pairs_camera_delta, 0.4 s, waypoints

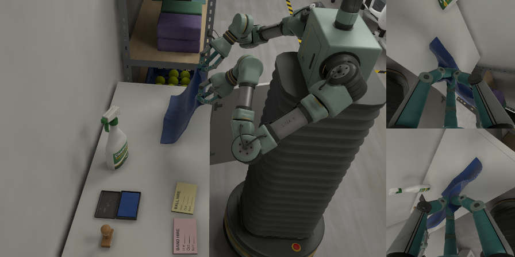R 40 -261 1495, -68 68 29, 70 47 53, 3, tips 0 -9 148, 9 5 146, -9 4 147. L 32 -118 1344, -68 38 63, -71 -58 -41, 0, tips 0 6 147, 6 -1 145, -11 -6 146. Camera 1929, 6 -72 -69

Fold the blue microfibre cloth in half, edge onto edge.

R: position x=+11 y=-65 z=-59 rotation rx=-5.7 ry=-8.5 rz=+0.7 grip=+21 thumb thumb_x=+0 thumb_y=+26 thumb_z=-17 index index_x=-28 index_y=-15 index_z=-21 middle middle_x=+28 middle_y=-15 middle_z=-23 | L: position x=+10 y=-64 z=-59 rotation rx=+3.1 ry=+0.2 rz=+6.0 grip=+24 thumb thumb_x=+0 thumb_y=-25 thumb_z=-17 index index_x=-26 index_y=+12 index_z=-20 middle middle_x=+28 middle_y=+16 middle_z=-22
